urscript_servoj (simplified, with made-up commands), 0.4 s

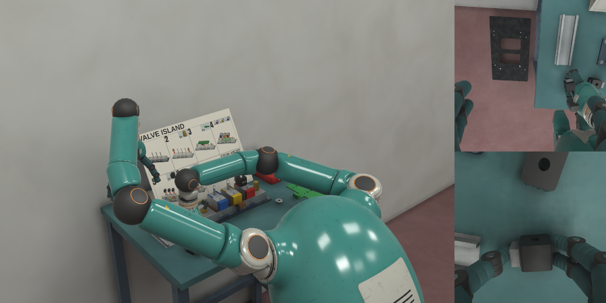R joints 135 8 -73 70 99 -94 -104, 406 208 22, -1 1 -100, -97 -26 0, 42, tips 0 -29 146, 12 30 147, -12 30 147. L joints 169 86 -104 84 -61 115 -57, 470 346 261, 0 0 -100, 0 -100 0, 126, tips 0 75 145, 12 -74 147, -12 -74 147. Torso joints 323. Base. Camera -750 920 1007, 72 -54 -44, -61 -79 -3
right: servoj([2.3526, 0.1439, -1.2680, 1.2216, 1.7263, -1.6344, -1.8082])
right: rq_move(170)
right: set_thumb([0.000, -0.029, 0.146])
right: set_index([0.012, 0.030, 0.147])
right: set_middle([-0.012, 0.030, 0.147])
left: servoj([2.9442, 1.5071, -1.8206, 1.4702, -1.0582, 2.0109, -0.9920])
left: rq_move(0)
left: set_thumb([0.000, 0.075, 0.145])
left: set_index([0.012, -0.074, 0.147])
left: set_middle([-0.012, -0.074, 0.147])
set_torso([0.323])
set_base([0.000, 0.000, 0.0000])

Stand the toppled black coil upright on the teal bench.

right: servoj([2.3558, 0.1478, -1.2611, 1.2267, 1.7282, -1.6418, -1.8391])
right: rq_move(204)
right: set_thumb([0.000, -0.013, 0.141])
right: set_index([0.012, 0.016, 0.143])
right: set_middle([-0.012, 0.017, 0.144])
set_base([0.000, 0.000, -0.0001])
